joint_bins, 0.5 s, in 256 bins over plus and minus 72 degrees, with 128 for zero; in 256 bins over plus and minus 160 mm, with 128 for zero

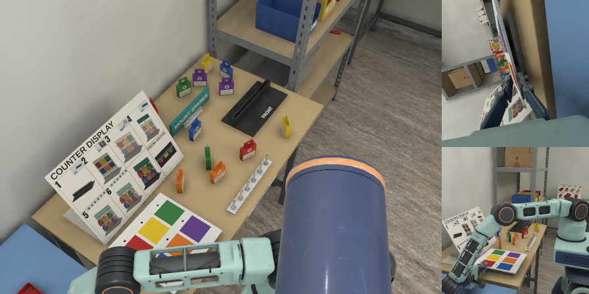R joints -38 84 9 62 -53 104 -112, 460 129 859, -1 -97 -25, -1 25 -97, 16. Torso joints 416. Base. Camera -31 369 2018, 34 -52 -79, -84 -55 0

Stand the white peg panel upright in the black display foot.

124 131 123 124 129 133 125 29 129 128 128 128
